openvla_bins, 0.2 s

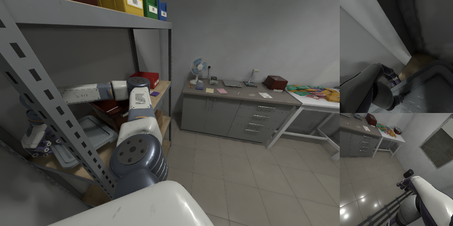R 362 25 124, 0 81 59, 94 -20 28, 96, tips 15 -12 123, 21 106 124, 4 106 125, -13 107 122, -28 104 102. L -483 141 472, 9 67 74, 58 -64 50, 23, tips 15 -28 124, 23 -66 125, 6 -66 125, -10 -43 56, -22 -41 51. Base. Camera 464, 0 -81 -59

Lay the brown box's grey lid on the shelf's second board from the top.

128 128 128 128 128 128 255 128 128 128 128 128 128 128 128 128 128 128 128 128 128 128 132 140 142 128 128 128 22 128 128 128 128 128 128 128 128 128 128 128 128 128 128 128 128 128 128
